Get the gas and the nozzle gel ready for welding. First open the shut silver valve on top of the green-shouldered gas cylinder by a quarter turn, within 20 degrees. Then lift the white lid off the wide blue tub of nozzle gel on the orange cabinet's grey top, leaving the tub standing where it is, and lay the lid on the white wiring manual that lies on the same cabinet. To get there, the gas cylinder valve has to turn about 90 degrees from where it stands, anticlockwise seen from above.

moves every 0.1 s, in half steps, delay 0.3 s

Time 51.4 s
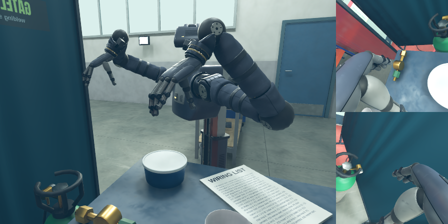C514 R424523482500600500408500461096t515488623i521606624m504606625r487607622l472604602e429497568 L503530391500600500592500539096t515512623i521394624m504394625r487393622l472396602e580539402

hold
E491490
E468465
E440434
E418410
E413404
E427419
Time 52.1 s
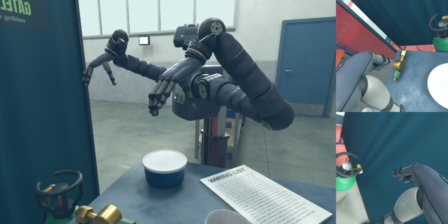C514 R424523482500600500408500461096t515488623i521606624m504606625r487607622l472604602e429497568 L503530391500600500592500539096t515512623i521394624m504394625r487393622l472396602e580539402

E455449
hold
hold
R500500500
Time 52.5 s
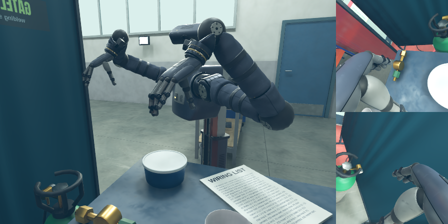C514 R424523482500600500408500461096t515488623i521606624m504606625r487607622l472604602e429497568 L503530391500600500592500539096t515512623i521394624m504394625r487393622l472396602e580539402

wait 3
R501498502 L500498503
R501490502e500490500 L500488503e500490500
R500474500e500474500 L500474500e500474500
R500460500e500462500 L500460500e500460500
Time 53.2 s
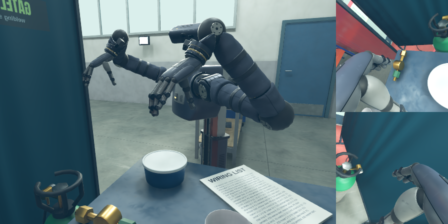C514 R424523482500600500408500461096t515488623i521606624m504606625r487607622l472604602e429497568 L503530390500600500592500539096t515512623i521394624m504394625r487393622l472396602e580539402

R501450502e502454499 L501450502e499452498
R501448502e502454499 L501450502e499452498
R500454500e500456500 L500456500e500456500
R500458500e500458500 L500458500e500458500
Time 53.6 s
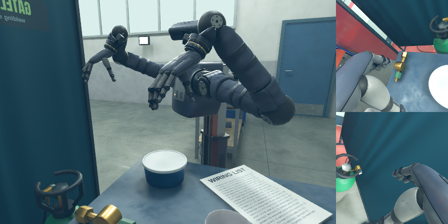C514 R424518482500600500408500461096t515488623i521606624m504606625r487607622l472604602e429492568 L503525390500600500592500539096t515512623i521394624m504394625r487393622l472396602e580534402

R500460500e500460500 L500460500e500460500
R500462500e500460500 L500460500e500462500
R500470500e498464501 L500468500e501468502
R498484501e497478502 L500484500e502482503
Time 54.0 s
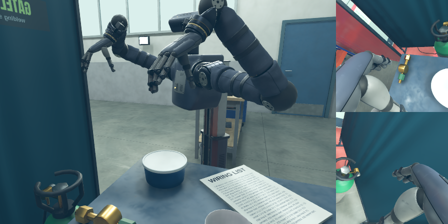C514 R424507482500600500408500461096t515488623i521606624m504606625r487607622l472604602e429482567 L503514391500600500592500539096t515512623i521394624m504394625r487393622l472396602e580523402

R498496501
hold
R500500500
hold
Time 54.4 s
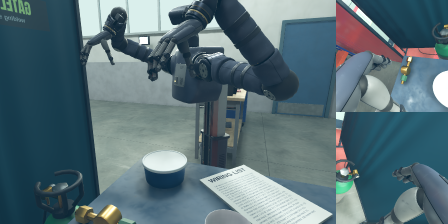C514 R424501482500600500408500461096t515488623i521606624m504606625r487607622l472604602e429475568 L503508391500600500592500539096t515512623i521394624m504394625r487393622l472396602e580517402

hold
hold
Li501500500r500513502l500503502
Li502500500m501500500r501546492l502524507
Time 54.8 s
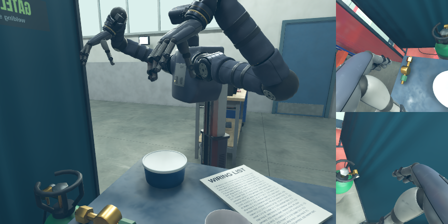C514 R424501482500600500408500461096t515488623i521606624m504606625r487607622l472604602e429475568 L503508390500600500592500539096t515512623i521394624m504394625r487393622l472396602e580517402

Li502500500m502500500r502561468l506556494
Lr502549450l507561465
Lr502521458l504537454
Ll501509465
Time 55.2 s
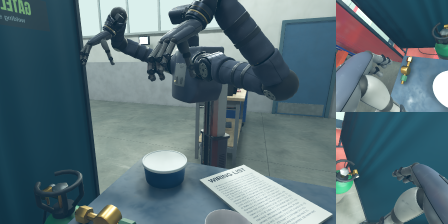C514 R424501482500600500408500461096t515488623i521606624m504606625r487607622l472604602e429475568 L503508390500600500592500539096t515512623i522395624m505394625r488426620l473412608e580517402

Ll500500488
Lr500500495l501499495
hold
Ri501500500r500487501l500497502 Lr500499497
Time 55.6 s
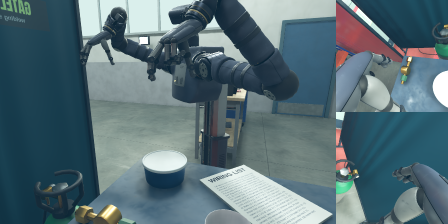C514 R424501482500600500408500461096t515488623i521606624m504606625r487607622l472604602e429475568 L503508391500600500592500539096t515512623i523394624m506394625r490460571l478462563e580517402

Ri502500500m501500500r500460494l502476507
Ri502500500m502500500r502439468l506444494
Rr503450451l507439465
Rr502476453l504463454
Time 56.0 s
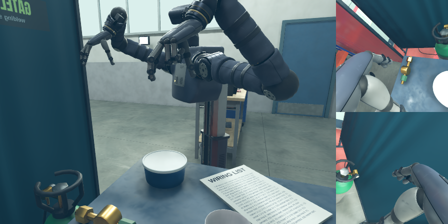C514 R424501482500600500408500461096t515488623i521606624m504606625r487604622l472604603e429475568 L503508390500600500592500539096t515512623i523394624m506394625r490460567l479461560e580517402

Rr501496474l501491465
Rr500500491l500500488
Rl501500498
Rl501500498 L500500500
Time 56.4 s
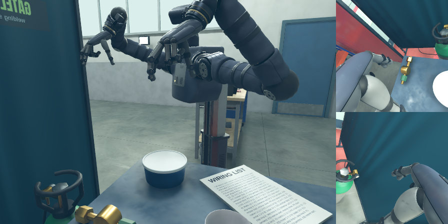C514 R424501482500600500408500461096t515488623i523606624m506606625r490540571l478537568e429475568 L503508391500600500592500539096t515512623i523394624m506394625r490460567l479461560e580517402

Rl500501497 L498504497501500502500
L495510493504500502500
L492516489507502503500
L488522484508504504500e496520501
Rl501500500 L486530480508502504500
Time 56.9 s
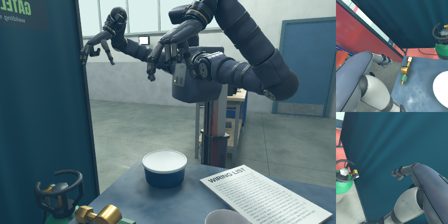C514 R424501482500600500408500461096t515488623i523606624m506606625r490540567l479538561e429475568 L502508390499600500592500539096t515512623i523394624m506394625r490460567l479461560e580517402

L480538480509502506500e492530503
L474544477513504508500e488536504
L468552476514506510500e483540504
L464560477513506508500e481542504
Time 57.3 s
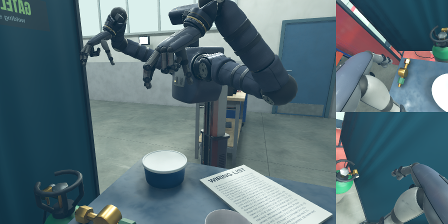C514 R424501482500600500408500461096t515488623i523606624m506606625r490540567l478539560e429475568 L500513387497600506593500538096t515512623i523394624m506394625r490460567l479461560e579521403

L456568480514506510500e476544505
L445574485514508510500e470548506
L437580491514510510500e463548507
L430584498513510511500e457548506
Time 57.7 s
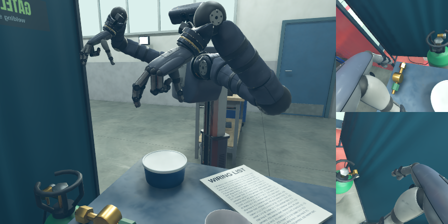C514 R424501482500600500408500461096t515488623i523606624m506606625r490540567l479539560e429475568 L493525382492598517594502534096t515512623i523394624m506394625r490460567l479461560e576529404

L421586507510512510500
L412588518509514509500
L405588529507514510500
L400586539504516509500e433540513
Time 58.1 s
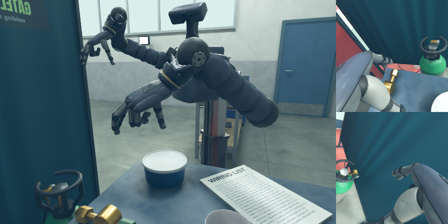C514 R424501482500600500408500461096t515488623i523606624m506606625r490540567l479539560e429475568 L479542380487595528596505527096t515512623i523394624m506394625r490460567l479461560e568539405

L397580549500518507500e430528513
L397574556497518507500e429522511
L399570562495518506500e429518511
L403564567492520506500e429512514
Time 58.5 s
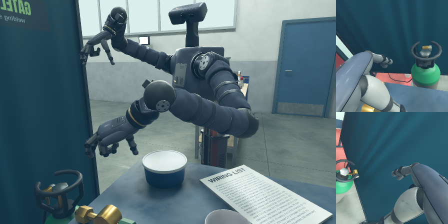C514 R424501482500600500408500461096t515488623i523606624m506606625r490540567l479539560e429475568 L458562386485592536598510516096t515512623i523394624m506394625r490460567l479461560e555548406

L408554568487520507500e429504514
L413548567485520506500e432498514
L420542564483518504500e434494515
L430534560482518506500e439492514
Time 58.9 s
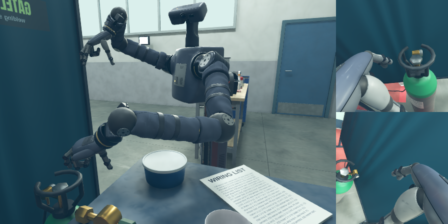C514 R424501482500600500408500461096t515488623i523606624m506606625r490540567l479539560e429475568 L438576397487593535599513502096t515512623i523394624m506394625r490460567l479461560e538551409

L438528554482518506500e446490514
L445522547481516504500e450486513
L452518539481514504500e455484513
L460514533483512504500
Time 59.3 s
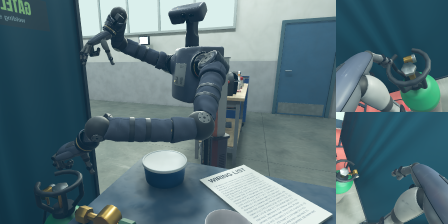C514 R424501482500600500408500461096t515488623i523606624m506606625r490540567l479539560e429475568 L418588413489596525597516483096t515512623i523394624m506394625r490460567l479461560e523550412

L467510526485510503500e468488510
L473506521488510504500
L480502514491508504500e481488504
L487504509492504503500
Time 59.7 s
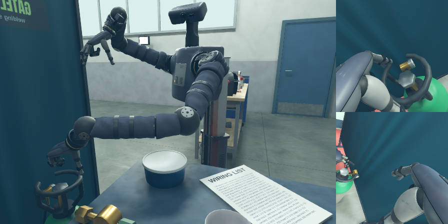C514 R424501482500600500408500461096t515488623i523606624m506606625r490540567l479539560e429475568 L406592421489599513594515470096t515512623i523394624m506394625r490460567l479461560e512547415

L493502505496502501500
hold
hold
L491516504t500498501i500503501m500502500
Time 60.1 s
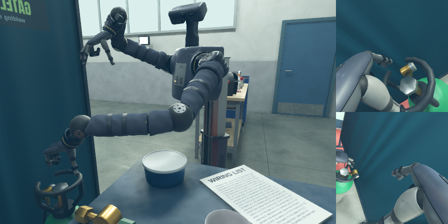C514 R424501482500600500408500461096t515488623i523606624m506606625r490540567l479539560e429475568 L402593424487599506592514463096t515512623i523394624m506394625r490460567l479461560e508545416

L479538508t500490501i500513501m500510500
L471554511t500489501i500515501m500512500
L468560510t500487501i501511500m500512500
L479560508t500495501i500499500m500502500r500500499
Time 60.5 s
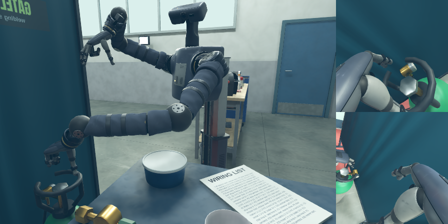C514 R424501482500600500408500461096t515488623i523606624m506606625r490540567l479539560e429475568 L400595425487599505592514463096t515512623i523395624m506394625r490460567l479461560e506545418

L493554505t500483501i500506501m500508500r500500497l500500498
L502546499t500498500i500502500m500502500r500500499l500500499
L503538498t500486500i500509500m500508500r500500498l500500499
L502522499t500505499i500498499m501500500r500500501l500500501
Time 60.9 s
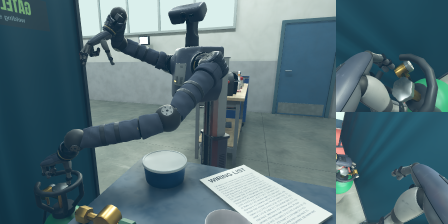C514 R424501482500600500408500461096t515488623i523606624m506606625r490540567l479539560e429475568 L395606427487599506592514463075t515499625i524410626m506407625r490460567l479461560e498548427

Lt500496500i500501500m500504500r500499500
Lt500508499i500496500m500498500r500500501
Li500498500r500500501
hold
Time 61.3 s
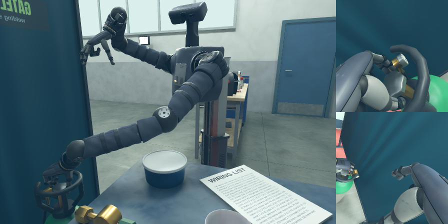C514 R424501482500600500408500461096t515488623i523606624m506606625r490540567l479539560e429475568 L395616427487599505592514463059t515488625i523415626m506413625r490460565l479461559e496551431

hold
L498504501t500495500i500503500m500505500
L497506500i500504500
L497504500t500495500i500504500m500505500
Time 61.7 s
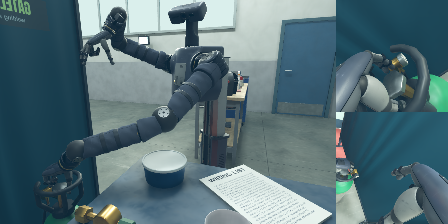C514 R424501482500600500408500461096t515488623i523606624m506606625r490540567l479539560e429475568 L395616427487599505592514463069t515495624i524411626m506411625r490460566l479461559e496551431

L500502500500498500500t500496500i500504500m500505500
L500500500500488500500t500496500i500504500m500505500
L502500499500478500500t500496500i500504500m500505500
L501500502500470500500t500496500i500505500m500505500
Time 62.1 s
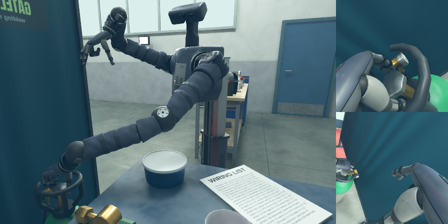C514 R424501482500600500408500461096t515488623i523606624m506606625r490540567l479539560e429475568 L394617427487599505592514463060t515491624i523414626m506416625r490460566l479461559e495550432

L501500502500464500500t500496500i500505500m500501500e526502474
L501500502500464500500t500501500i500505500
L501500502500464500500t500495500i500503500m500504499
L501500502500462500500t502481497i499509499m500511497r500500498l500500498
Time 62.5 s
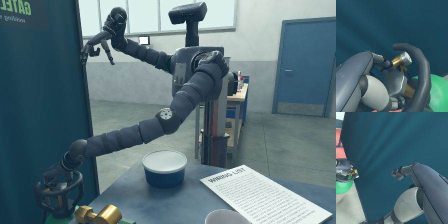C514 R424501482500600500408500461096t515488623i523606624m506606625r490540567l479539560e429475568 L394617426487599503596514477051t515487624i523419626m506421626r490460566l479461559e499552429

L500500500500462500500t503467492i498515497m500517495r500500497l501500497
L500500500501462502500t504465490i498518496m500519494
L500498500501462502500t505465490i498519496m499521494r500500497l501499497
L499496498500462500500t507465490r500500497
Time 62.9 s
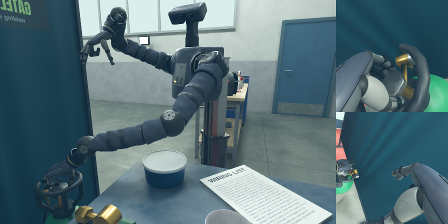C514 R424501482500600500408500461096t515488623i523606624m506606625r490540567l479539560e429475568 L394617427486599499599514505048t514485625i524422626m506421625r490460566l479461559e502553427

L499496498499462498500i497519496l500500498
L499496498499462498500r500500497l500500498
L500496500500460500500
L500496500500460500500r500499497l500499498
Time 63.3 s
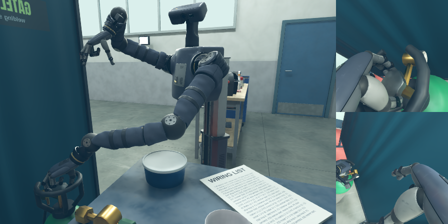C514 R424501482500600500408500461096t515488623i523606624m506606625r490540567l479539560e429475568 L394617427486599496594515532045t513483624i525423625m506422625r490460562l479460555e503558430

L500496500500462497500
L500496500500462497500
L500496500500462500500t506464489r500499498l500499499
L502498499500462500500
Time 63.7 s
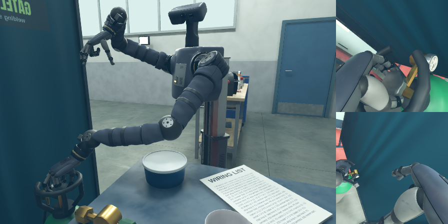C514 R424501482500600500408500461096t515488623i523606624m506606625r490540567l479539560e429475568 L394617427488599492580515558045t514483624i524423625m506423625r490460559l479460553e500560437

L502498499500462500500
L500498500499462498500m500519495r499499499
L500498500500464497500
L501498502502466499500
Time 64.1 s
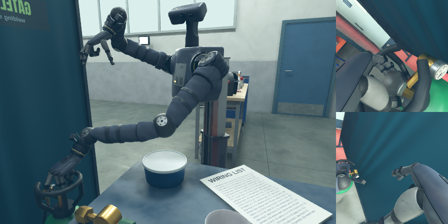C514 R424501482500600500408500461096t515488623i523606624m506606625r490540567l479539560e429475568 L394617427490599489564514576045t515484624i524423625m506423625r490459557l478459552e494560444

L500498500502470499500
L500498500502482499500
hold
hold
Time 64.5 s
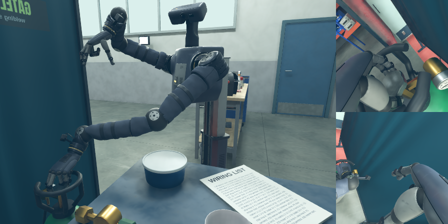C514 R424501482500600500408500461096t515488623i523606624m506606625r490540567l479539560e429475568 L394617427494599487538514592045t515484624i524423625m506423625r490458556l478458551e486556453

L502498499
hold
L502498499501496502500
L503498500502488506500
L503498500503482510500
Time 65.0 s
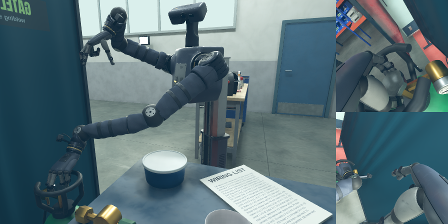C514 R424501482500600500408500461096t515488623i523606624m506606625r490540567l479539560e429475568 L394617427496599486531514594045t515484624i524423625m506423625r490458556l478458551e483554456

L503498500505476514500
L503498500504474517500e491488501
L503496500503474515500
L503496500503474515500e490488503
